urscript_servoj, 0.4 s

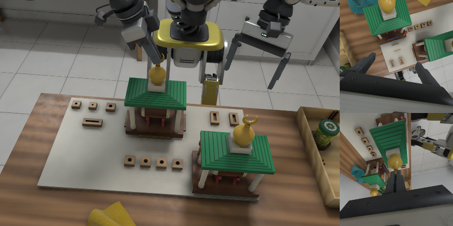R joints 99 51 -77 114 -66 83 -24, 380 -111 278, 0 42 -91, -100 0 0, 3. L joints 109 50 -88 125 -85 82 -134, 395 129 258, 30 -17 -94, -50 -87 0, 110. Torso joints 375. Base. Camera 925 -79 701, -65 2 -76, -4 100 6
servoj([1.7276, 0.8951, -1.3441, 1.9929, -1.1500, 1.4445, -0.4180]) # right
rq_move(247) # right
servoj([1.8954, 0.8744, -1.5378, 2.1757, -1.4870, 1.4337, -2.3377]) # left
rq_move(1) # left
set_torso([0.375])
set_base([0.000, 0.000, 0.0000])

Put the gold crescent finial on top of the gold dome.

servoj([1.7182, 0.9016, -1.3472, 1.9992, -1.1570, 1.4383, -0.4221]) # right
rq_move(255) # right
servoj([1.8951, 0.8739, -1.5380, 2.1748, -1.4872, 1.4336, -2.3382]) # left
